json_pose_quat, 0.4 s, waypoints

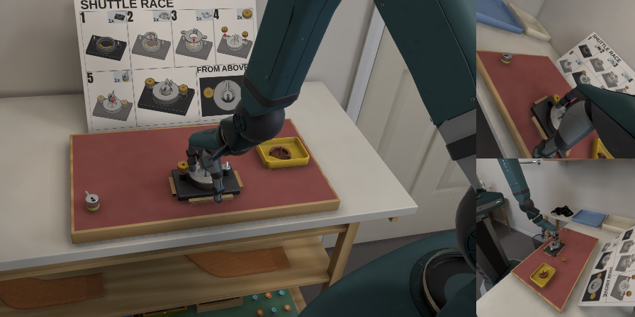R 554 30 80, 0 0 -100, 100 3 0, 56, tips 15 -3 125, 14 92 126, 7 43 74. Base. Camera -47 398 689, 63 -47 -62, -53 -84 9
{"arm": {"position": [0.554, 0.030, 0.080], "rotation": [0.001, 0.696, 0.718, 0.001], "gripper": 0.056, "thumb": [0.015, -0.003, 0.125], "index": [0.014, 0.092, 0.126], "middle": [0.007, 0.043, 0.074]}, "base": [0.000, 0.000, 0.000]}

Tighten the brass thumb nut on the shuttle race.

{"arm": {"position": [0.553, 0.042, 0.080], "rotation": [0.001, 0.688, 0.726, 0.001], "gripper": 0.058, "index": [0.018, 0.096, 0.126]}}
